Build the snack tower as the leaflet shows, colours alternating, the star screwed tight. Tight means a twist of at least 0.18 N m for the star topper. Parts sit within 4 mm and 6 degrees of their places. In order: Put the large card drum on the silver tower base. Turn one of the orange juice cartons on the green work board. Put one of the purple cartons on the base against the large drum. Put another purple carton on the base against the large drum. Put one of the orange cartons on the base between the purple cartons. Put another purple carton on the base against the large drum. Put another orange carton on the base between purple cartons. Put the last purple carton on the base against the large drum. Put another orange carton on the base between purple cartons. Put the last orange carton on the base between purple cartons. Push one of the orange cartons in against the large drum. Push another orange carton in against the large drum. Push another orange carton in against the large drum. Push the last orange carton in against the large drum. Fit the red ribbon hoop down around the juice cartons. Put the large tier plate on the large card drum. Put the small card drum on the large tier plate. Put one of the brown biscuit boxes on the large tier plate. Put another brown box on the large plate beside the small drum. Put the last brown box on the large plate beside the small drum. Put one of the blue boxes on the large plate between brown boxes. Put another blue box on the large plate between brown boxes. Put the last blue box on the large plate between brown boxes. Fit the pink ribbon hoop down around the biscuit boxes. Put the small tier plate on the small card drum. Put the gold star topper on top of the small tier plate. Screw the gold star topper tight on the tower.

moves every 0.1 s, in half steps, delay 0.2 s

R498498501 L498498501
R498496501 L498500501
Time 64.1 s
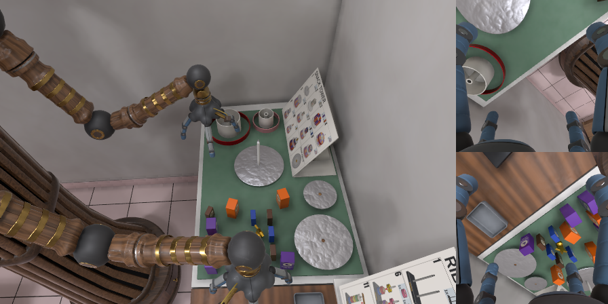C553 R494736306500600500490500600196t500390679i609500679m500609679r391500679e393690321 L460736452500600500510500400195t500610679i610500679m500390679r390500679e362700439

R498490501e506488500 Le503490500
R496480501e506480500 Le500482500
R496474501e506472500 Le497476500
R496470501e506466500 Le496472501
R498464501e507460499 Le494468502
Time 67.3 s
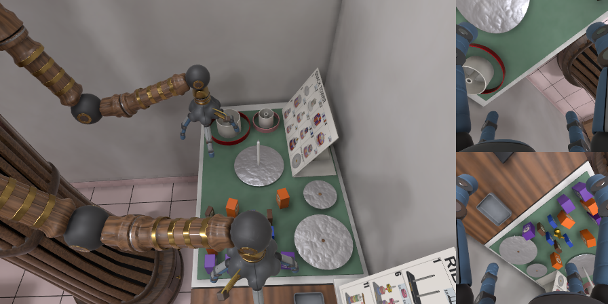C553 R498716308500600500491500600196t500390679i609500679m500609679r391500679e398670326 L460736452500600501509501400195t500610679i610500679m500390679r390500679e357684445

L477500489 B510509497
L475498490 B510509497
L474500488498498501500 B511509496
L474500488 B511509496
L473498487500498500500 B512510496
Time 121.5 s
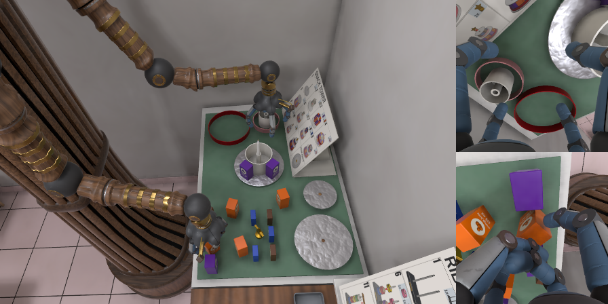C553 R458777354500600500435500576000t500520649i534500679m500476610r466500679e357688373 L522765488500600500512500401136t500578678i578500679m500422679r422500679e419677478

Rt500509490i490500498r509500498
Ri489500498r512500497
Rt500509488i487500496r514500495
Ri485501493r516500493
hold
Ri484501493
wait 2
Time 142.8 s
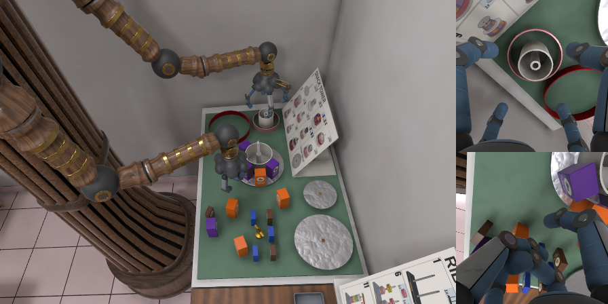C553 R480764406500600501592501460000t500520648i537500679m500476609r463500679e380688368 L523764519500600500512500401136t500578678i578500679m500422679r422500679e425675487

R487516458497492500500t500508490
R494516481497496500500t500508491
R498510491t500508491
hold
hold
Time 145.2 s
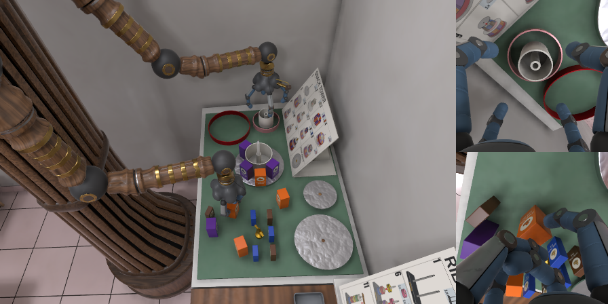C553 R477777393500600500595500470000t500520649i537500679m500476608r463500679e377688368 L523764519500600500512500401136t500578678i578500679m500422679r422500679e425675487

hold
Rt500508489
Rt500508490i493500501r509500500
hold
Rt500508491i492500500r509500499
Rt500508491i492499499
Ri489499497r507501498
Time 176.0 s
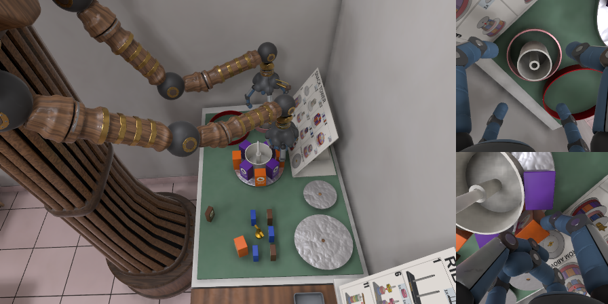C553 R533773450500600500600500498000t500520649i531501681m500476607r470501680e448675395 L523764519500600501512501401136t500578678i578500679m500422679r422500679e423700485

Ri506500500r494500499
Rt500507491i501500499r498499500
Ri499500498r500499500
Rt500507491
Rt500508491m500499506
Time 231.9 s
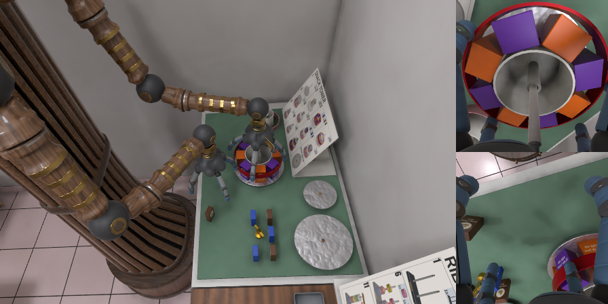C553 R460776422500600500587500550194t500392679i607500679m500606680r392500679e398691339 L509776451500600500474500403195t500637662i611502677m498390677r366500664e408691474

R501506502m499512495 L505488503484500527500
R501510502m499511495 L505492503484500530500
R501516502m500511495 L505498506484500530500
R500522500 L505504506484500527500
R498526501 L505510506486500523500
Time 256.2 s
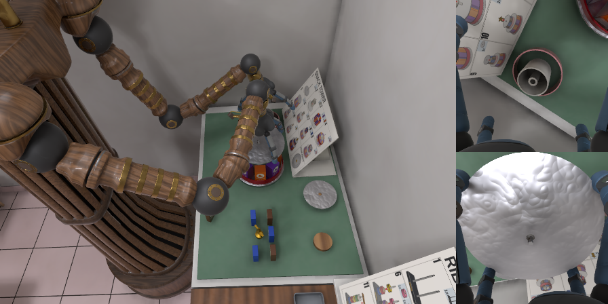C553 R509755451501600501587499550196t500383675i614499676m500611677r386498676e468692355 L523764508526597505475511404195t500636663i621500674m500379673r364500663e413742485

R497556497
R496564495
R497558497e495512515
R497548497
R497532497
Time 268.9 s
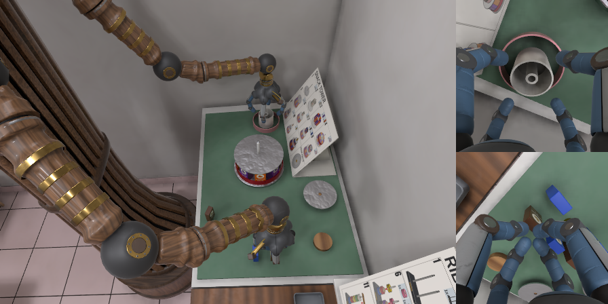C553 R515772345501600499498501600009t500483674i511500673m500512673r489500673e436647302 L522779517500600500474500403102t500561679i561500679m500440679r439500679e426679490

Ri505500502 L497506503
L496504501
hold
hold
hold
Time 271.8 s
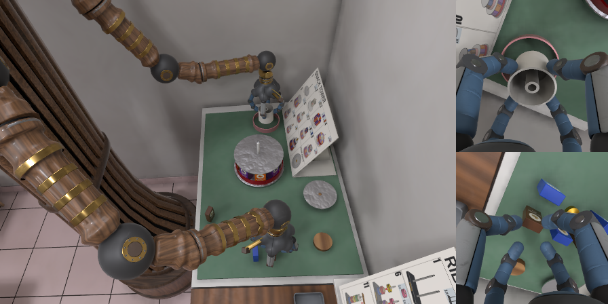C553 R515772345500600505537495593048t500466679i534500679m500534679r466500679e431651303 L522767512501600500474501403067t500543678i543500678m500457678r457500678e419682487

R497498500507556505500 L480422414
R499498498507556505500 L479428407t500484494
R498498501507554505500 L479432404
R497498500505554506500 L480438401
R496498498507554508500e495512510 L478444397i474499489
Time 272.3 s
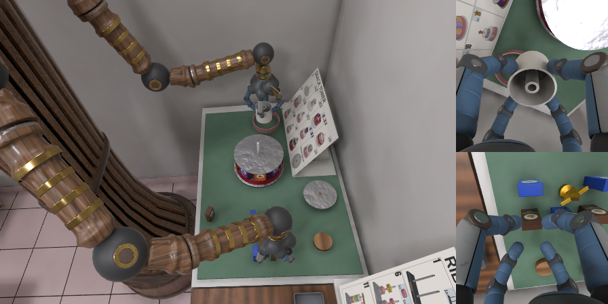C553 R515772345500599512580493560048t500466679i534500679m500534679r466500679e426656304 L517744489501600501474501403067t500544678i543500678m500457678r457500678e411685480

R497498500507550508500 L476454396
R499498498505544506500 L474466398
R498498501505538506500 L476480409
R498498501504530505500 L481492426
R498498501503520503500 L487500445
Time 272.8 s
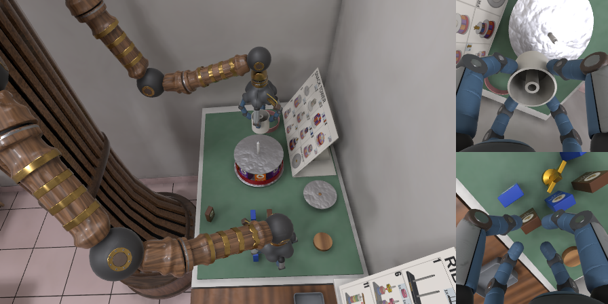C553 R515772344499598518599498516048t500466679i534500679m500534679r466500679e423660305 L511732461501600501474501403067t500544678i543500678m500457678r457500678e409686474

R497498503501514502500 L491502465
R497498503501508502500 L495502483
hold
hold
hold
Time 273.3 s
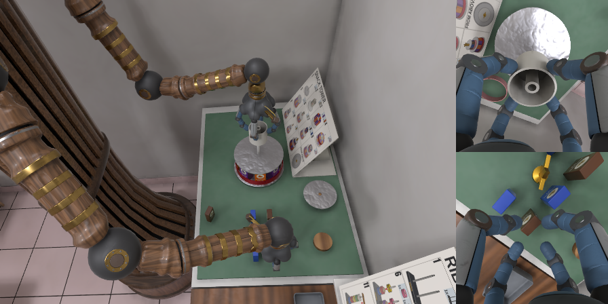C553 R515772345500598520600500500048t500466679i534500679m500534679r466500679e422661306 L509732450500600500474500403067t500544678i543500678m500457678r457500678e409686472

hold
Rt500497500i503500500m500493501r504500500
Rm500492500
Ri503500500m500484493
Rm500484492
Rm500484492
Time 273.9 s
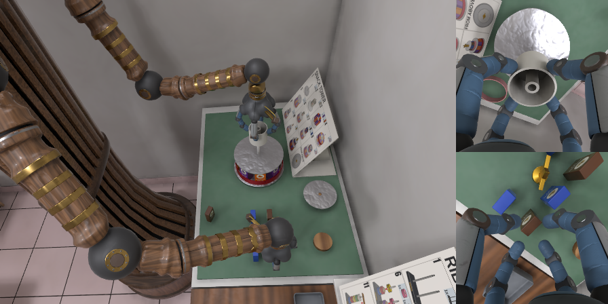C553 R515772345500598520600500500042t500463679i536500679m500525678r469500679e422661306 L509732450500600500474500403067t500544678i543500678m500457678r457500678e409686472

Rm500485491
Rm500486490
Rm500486490
Rm500487489
Rm500488489
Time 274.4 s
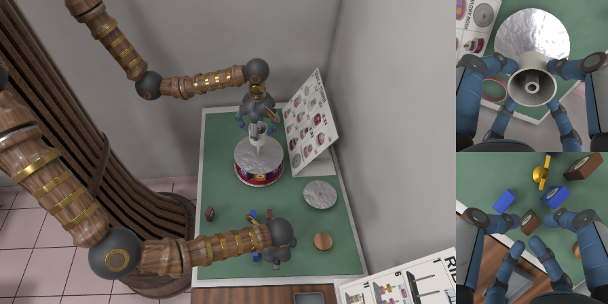C553 R515772345500598520600500500019t500463679i537500679m500502663r470500679e422661306 L509732450500600500474500403067t500544678i543500678m500457678r457500678e409686472

Rm500488488
Rm500489488
Rt500511501m500490487
Rt500512501m500490487
Rt500519494m500491486
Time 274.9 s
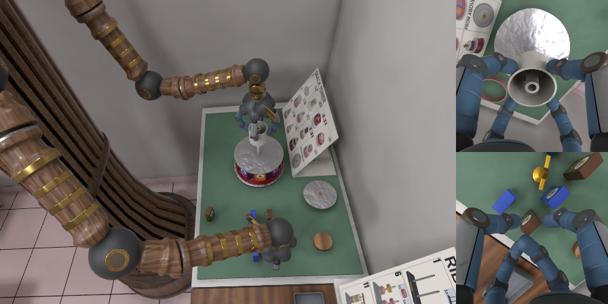C553 R515772345500598520600500500000t500465679i537500679m500484646r470500679e422661306 L509732450500600500474500403067t500544678i543500678m500457678r457500678e409686472

Rt500525488m500492486 Lm501524490r525500490
Rt500524487m500494488
Rt500520488m500497490
Rt500519488m500497491
Rt500519487m500498491
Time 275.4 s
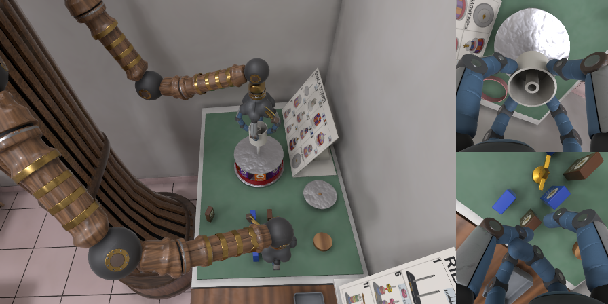C553 R515772345500598520600500500000t500494669i537500679m500476628r470500679e422661306 L509732450500600500474500403067t500544678i543500678m500457678r457500678e409686472

Rt500518487m500498491
Rt500517487m500498491
Rt500516487m500498494
Rt500516486
Rt500516484
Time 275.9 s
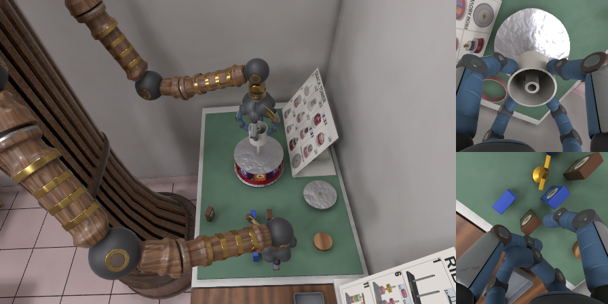C553 R515772345500598520600500500000t500510659i537500679m500477617r470500679e422661306 L509732450500600500474500403067t500544678i543500678m500457678r457500678e409686472

Rt500515482
Rt500511486 L497504503
Rt500510487 L497508503
Rt500510487 L497510503
Rt500510487 L498508501
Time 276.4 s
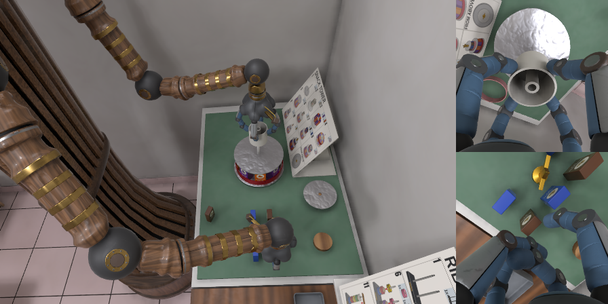C553 R515772345500598520600500500000t500518651i537500679m500478615r470500679e422661306 L509733450500600500474500403067t500544678i543500678m500457678r457500678e408686472

L498508501
Rt500510488 L498508501
Rt500510489 L498508501
L497506503
L496506501
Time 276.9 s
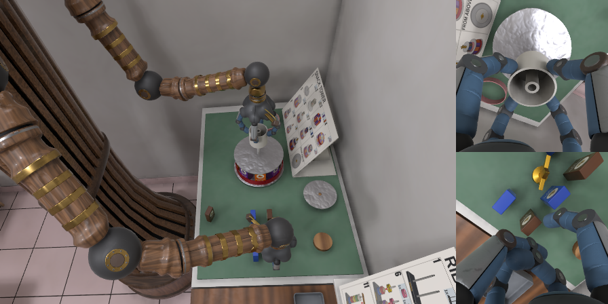C553 R515772345500598520600500500000t500518652i537500679m500478614r470500679e422661306 L509736450500600500474500403067t500544678i543500678m500457678r457500678e408686472

L496508501
Rt500510487 L497508503
L498508504
Rt500510487 L498510504
L497508503
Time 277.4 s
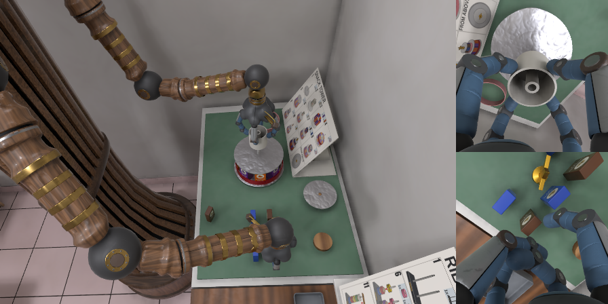C553 R515772345500598520600500500000t500518650i537500679m500478615r470500679e422661306 L509739450500600500474500403067t500544678i543500678m500457678r457500678e408686472

Rt500510488 L497504503
Rt500510489
hold
hold
R498504501 L498510501
R497514500t500510487e515498508 L498524501
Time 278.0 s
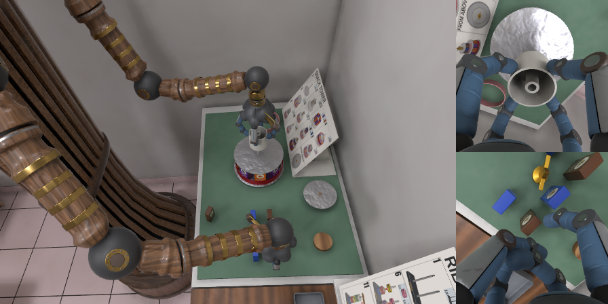C553 R515772345500598520600500500000t500518651i537500679m500478614r470500679e422661306 L508740450500600500474500403067t500544678i543500678m500457678r457500678e407686472

R496526501e515500514 L498540501
R497532500499502498500 L498552501
R497530503 L498552504
R497524500t500510488 L498542504
R498516501t500510489 L497528503
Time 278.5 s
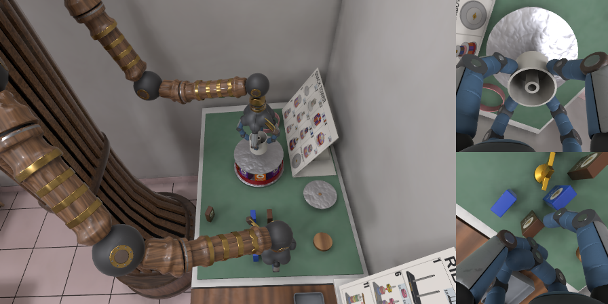C553 R515779344500598520600500500000t500518650i537500679m500478614r470500679e424662309 L509750450500600500474500403067t500544678i543500678m500457678r457500678e407686473

R497510503 L496518501
R497506503t500510488 L497510500
L496504501
R498498504t500510487 L497500503
hold
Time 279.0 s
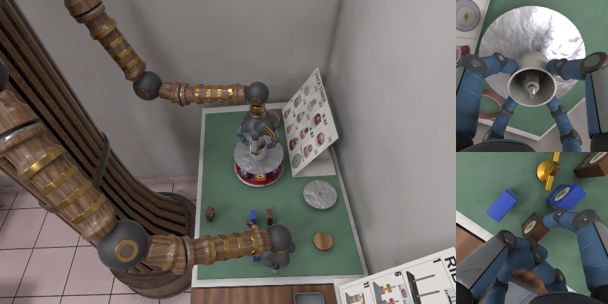C553 R515783344500598520600500499000t500518651i537500679m500478614r470500679e425663312 L509757450500600500474500403067t500544678i543500678m500457678r457500678e406687473

hold
hold
Rt500509489i493500500r507500501
Rr507500500
Rr507500500 Lt500485494i474498488m500525489
Ri496500499r507500499
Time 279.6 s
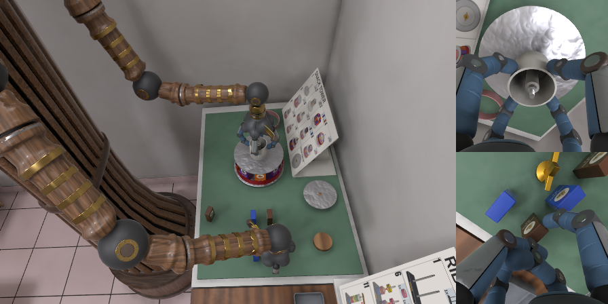C553 R515783344500598520600500499000t500518651i533500679m500477613r474500680e425663312 L508757450500600500474500403067t500544678i543500678m500457678r457500678e406687473

Ri494500498r508500499
Rt500510487i491500497r508500499
Ri488500496r510500498 Lt500484494i472498488m500526488r526500489
Ri486500495r512500496
R497500503i485500494r515500493
Rt500509489i484499493r514501493
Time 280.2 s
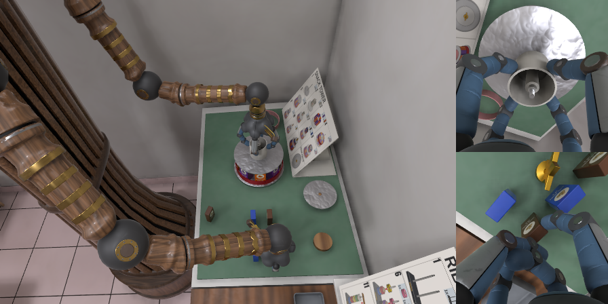C553 R515783344500598520600500499000t500519649i532500680m500477613r477500682e425663311 L508757450500600500474500403066t500544678i543500678m500458677r457500678e406687473

hold
hold
Lt500492497i485499495m500514495r514500495
Lt500499500i499500500m500501500r501500500
Lt500501500i501500500m500499500r499500500
Lt500501500i501500500m500499500r499500500
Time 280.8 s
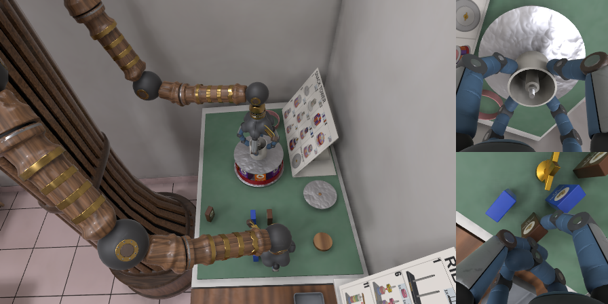C553 R515783344500598520600500499000t500519649i532500680m500477613r477500681e425663312 L509757450500600500474500403070t500545678i545500679m500456678r455501678e406687473

Lt500502500i501500500m500499500r499500500
Lt500502500i502500500m500498500r498500500
Lt500510500i511500500m500490500r489500500
Li511500500m500489500
Li508500500
Lt500502501m500496501
hold
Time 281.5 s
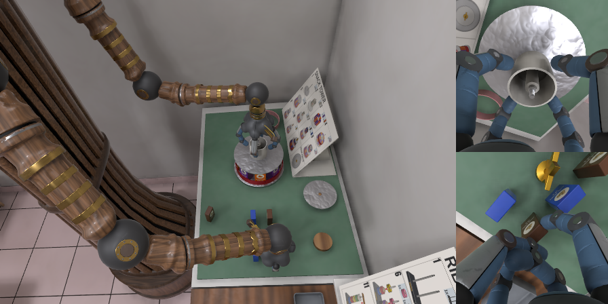C553 R515783344500598520600500499000t500518651i532500680m500476613r477500681e425663312 L508757450500600500474500403089t500555678i555500679m500446678r446501678e406687473

hold
R497494503 L498496501t500506500i507500500m500494500r494499500
R497484503 L498492501t500512500i512500500m500488500r488499500
R497464503 L497482503t500517500i517500500m500483500r483500500
R498444507e497484476 L494472505t500518500i518500500m500482500r482500500
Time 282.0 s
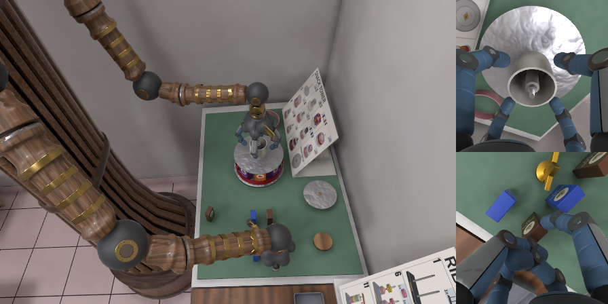C553 R515782345500598520600500499000t500519650i532499680m500477613r477501681e424663311 L509756450500600500474500403103t500562679i561500679m500439679r439500679e406687473

R499420520500496500500e502476469 L489458518500502500500t500518500i519500500m500481500r482500500
R499402533498490501500 L485450537500504500500t500517500i518500500m500481500r482500500
R501400555500488503500 L480460562500508500500t500512500i514500500r486500500
R502406575501486502500 L479478585500512500500i508500500
R501420592500484500500e538478507 L495492595500514500500
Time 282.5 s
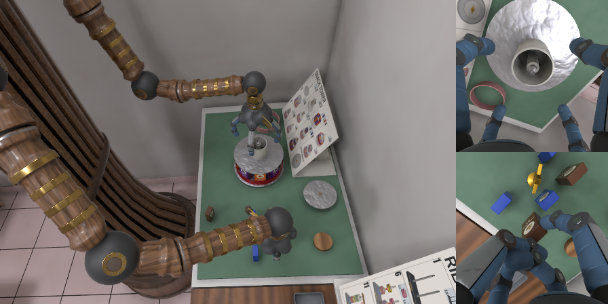C553 R515760351499598519600500505000t500519649i532499680m500477613r477501682e423658302 L506746457501600500470500404158t500589679i588500679m500411679r412500679e402688475

R499434602498484501500e547478517 L516498595501516502500
R501446608500484503500e555482532 L529504591501516502500
R507452611501484502500e559484544 L532508589500516500500
R509458617501484502500e563484554 L530512588500516500500
R508464621501484502500e565486562 L527518588502516499500
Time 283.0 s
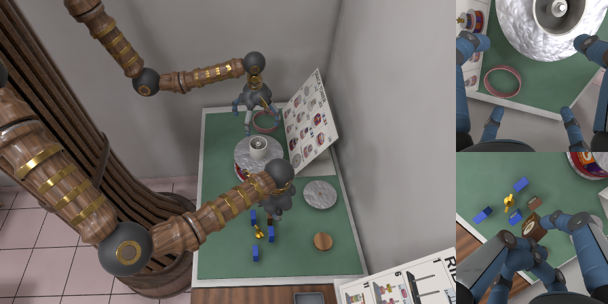C553 R516743379496598518598500520000t500519650i532499680m500477613r477501682e434653308 L510746482500600499456500410162t500591679i591500679m500409679r409500679e406687480

R502468621500484500500e561486566 L527528588502516499500
R502470618502484499500e556486570 L526538584502516499500
R502478618502484499500e556484579 L523550575502516499500
R505486618502484499500e554484586 L520560568502516499500
R507492617502486499500e551484594 L518568556502516499500
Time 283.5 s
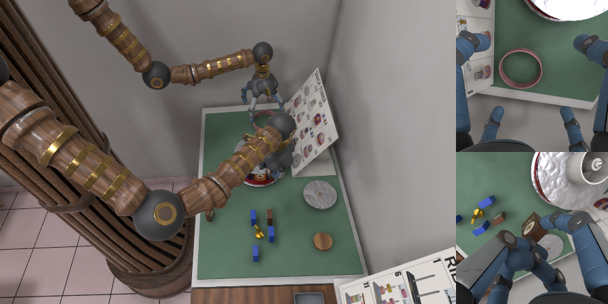C553 R518735412493598517594501534000t500519649i532499680m500477613r477501682e450649326 L518756505500600499442499419162t500591679i591500679m500409679r409500679e415684486

R505496615502486499500e546484598 L515574545500514497500
R503500612502486499500e539484602 L509572529500512497500
R503502606502488499500e530484601 L506564516502510496500
R501504589502492499500e522486589 L501554507503508497500
R500506567502494499500e514490573 L499542498502506499500
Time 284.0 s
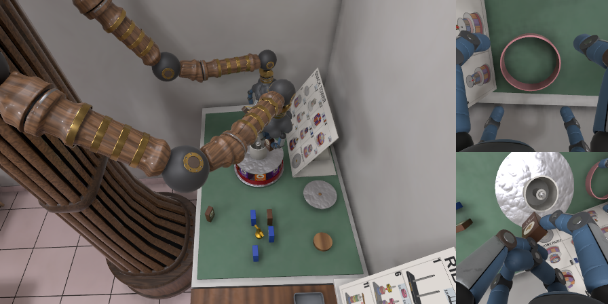C553 R520735444490598516588501547000t500518650i532499680m500477613r477501682e461644352 L522776517500600499432499427162t500591679i591500679m500409679r409500679e424679491

R500506543502496499500e506492553 L496528495502504499500
R500504524 L497514497
R497500508502498499500
L499498498
R497498497502500499500
